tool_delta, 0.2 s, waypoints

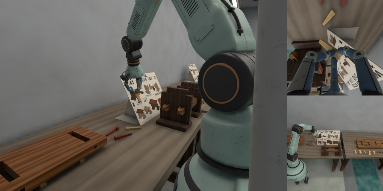R -35 192 850, 8 95 30, -47 -23 85, 14, tips 0 -10 143, 16 6 145, -16 5 145. Base. Camera 399, 1 25 97, 100 -4 0

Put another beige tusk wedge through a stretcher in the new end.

R454500476480493488487t500500500i490498496m510499496 B500500500
